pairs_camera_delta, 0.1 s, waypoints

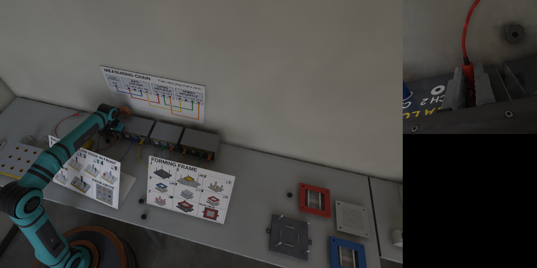R -507 13 1456, -2 58 82, -97 -22 13, 13. Base. Camera 1268, 1 -57 -82

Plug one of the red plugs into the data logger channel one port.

position x=+0 y=-4 z=+2 rotation rx=+0.6 ry=+0.0 rz=-0.1 grip=-13 | base forward=+0 left=+1 turn_left=+0.0
